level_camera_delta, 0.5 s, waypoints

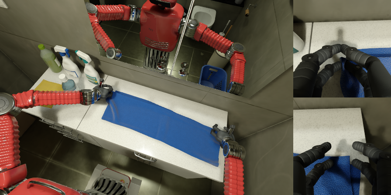R 494 877 279, 23 71 67, 95 0 -32, 36, tips 18 -26 147, 18 26 147, -18 26 147, -18 -25 147. L -208 853 536, 27 70 66, 92 0 -39, 0, tips 19 2 147, 18 -7 148, -18 -6 147, -18 11 147. Camera 922, 4 87 49, 100 -5 0

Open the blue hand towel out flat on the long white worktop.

R500515501500500500494t500504499i500497499m500498499r500504499 L500500500t500474483i500539473m500538473r500460475
